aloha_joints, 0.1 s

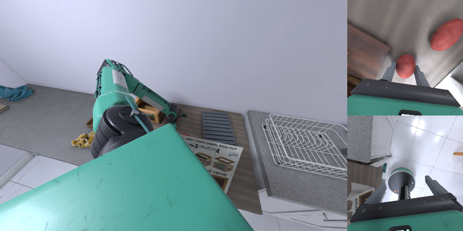R joints 76 73 -78 129 86 -91 76, 429 -331 292, 0 0 -100, -34 -94 0, 110. L joints 52 84 -99 111 65 -49 12, 351 497 24, 0 0 -100, -43 -90 0, 51. Torso joints 822. Base. Head 58 48. Camera 96 67 751, 35 57 -75, 85 -53 0
[0.910, 1.463, -1.725, 1.936, 1.127, -0.861, 0.207, 0.46, 1.335, 1.274, -1.369, 2.259, 1.502, -1.593, 1.321, 1.00, 0.822, 0.000, 0.000, 0.000, 1.012, 0.839]

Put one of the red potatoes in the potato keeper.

[0.923, 1.490, -1.709, 1.965, 1.142, -0.888, 0.196, 0.42, 1.334, 1.275, -1.369, 2.260, 1.502, -1.593, 1.321, 1.00, 0.822, 0.000, 0.000, 0.000, 1.011, 0.839]
